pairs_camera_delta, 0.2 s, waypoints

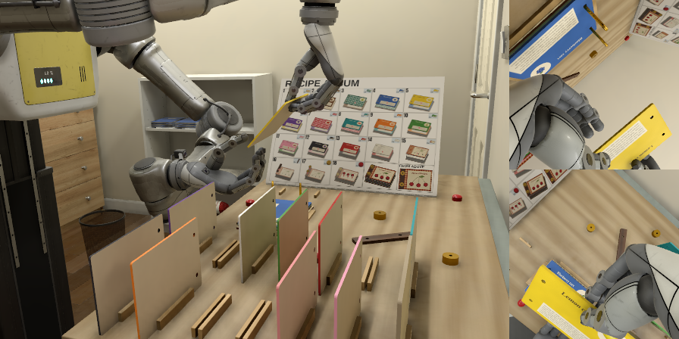R 75 -127 867, -60 68 43, 75 66 0, 0, tips 17 43 135, 25 58 136, 6 57 134, -11 55 132. L -8 -44 917, 63 -64 -43, -73 -69 -5, 27, tips 15 -29 134, 25 -72 135, 7 -72 135, -12 -73 132. Base. Camera 1198, -4 -97 -25

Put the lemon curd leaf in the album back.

R: position x=+0 y=+1 z=+36 rotation rx=+0.3 ry=-0.3 rz=+0.3 thumb thumb_x=+0 thumb_y=+17 thumb_z=-7 index index_x=-2 index_y=-11 index_z=-4 middle middle_x=+0 middle_y=-2 middle_z=-1 ring ring_x=-1 ring_y=-3 ring_z=-2 | L: rotation rx=+0.1 ry=+0.0 rz=+0.2 grip=+1 thumb thumb_x=+0 thumb_y=+0 thumb_z=+0 | base forward=+0 left=+0 turn_left=+0.0
